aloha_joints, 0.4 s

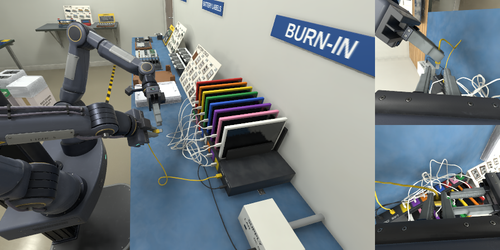R joints 1 -4 15 120 8 29 8, 431 -104 183, 54 46 -70, -7 86 51, 13. L joints -6 24 18 98 40 46 -1, 456 -66 201, 7 -86 -50, -4 50 -87, 24. Torso joints 399. Base. Camera 432 -585 607, 20 74 -64, 97 -24 1
[-0.100, 0.427, 0.309, 1.712, 0.703, 0.800, -0.021, 0.22, 0.010, -0.067, 0.260, 2.094, 0.146, 0.505, 0.132, 0.12, 0.399, 0.000, 0.000, 0.000]

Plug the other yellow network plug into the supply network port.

[-0.075, 0.349, 0.267, 1.717, 0.636, 0.882, 0.023, 0.25, 0.028, -0.064, 0.230, 2.076, 0.149, 0.532, 0.075, 0.06, 0.399, 0.000, 0.000, 0.000]
